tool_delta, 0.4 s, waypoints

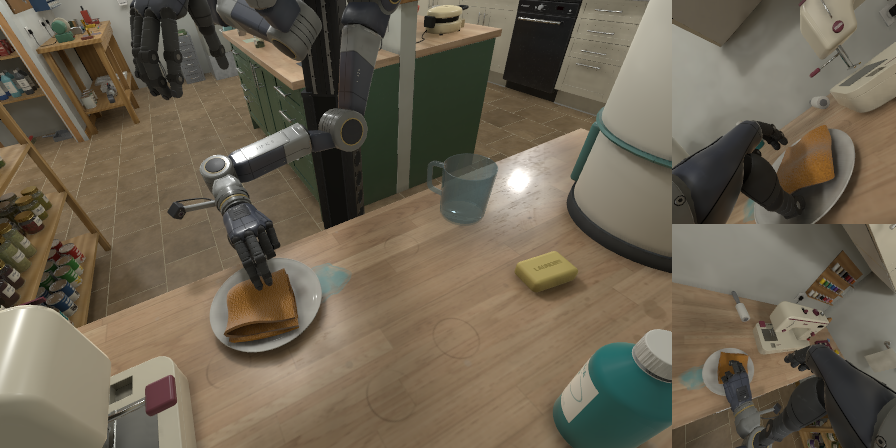R -209 121 495, 0 100 0, -33 0 -94, 96, tips 15 -12 123, 21 106 124, 4 106 125, -13 107 122, -28 104 102. L -183 439 385, 29 80 -52, -40 60 70, 75, tips 15 1 123, 24 -89 125, 6 -90 125, -10 -40 66, -22 -39 60. Camera 487, -7 65 76, 99 10 0

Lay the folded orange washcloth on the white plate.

R500500500500500500500 L500501487489500500503t500502500i500500500m500500500r500500500l501500500
